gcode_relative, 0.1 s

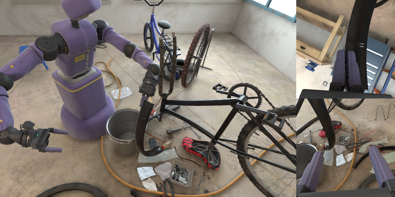R 473 -370 590, 72 64 -26, 67 -75 0, 68. L 607 -38 618, 24 -75 -61, 78 53 -34, 3. Camera 941 -456 1158, -43 59 -68, 79 61 3

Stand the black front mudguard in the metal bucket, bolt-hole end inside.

T2 G91 G1 X0.2 Y2.2 Z3.9 A0.4 B-0.1 C-0.5 S0.5
